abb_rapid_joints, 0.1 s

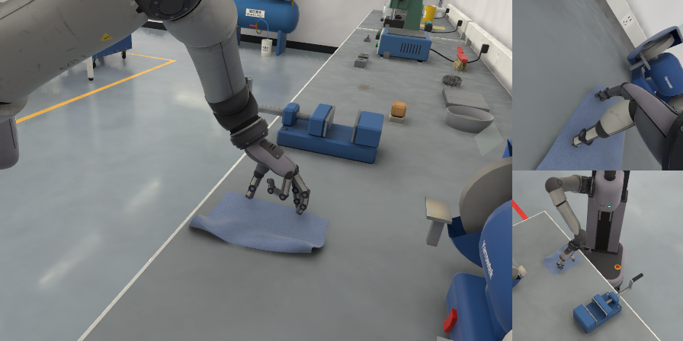R joints 131 28 32 112 78 64 -56, 506 -165 822, -1 0 -100, 68 -73 -1, 78, tips 12 -7 104, 20 82 106, 6 85 106, -8 34 55. Torso joints 657. Camera 161 -702 1197, 44 78 -45, 89 -45 8
MoveAbsJ [131.3,27.7,32.4,112.1,78.4,64.1,-55.6], vmax, fine, tool0;
g_MoveTo 77.8;
Set_thumb [12.4,-6.7,104.4];
Set_index [19.6,82.0,106.5];
Set_middle [5.8,85.4,105.5];
Set_ring [-8.4,33.7,55.2];
Set_torso [657.1];

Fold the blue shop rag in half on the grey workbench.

MoveAbsJ [130.4,27.3,32.1,111.9,77.6,63.7,-54.7], vmax, fine, tool0;
g_MoveTo 78.6;
Set_thumb [12.4,-7.0,104.7];
Set_index [20.0,85.4,105.0];
Set_middle [5.7,85.6,105.5];
Set_ring [-8.4,33.7,55.1];
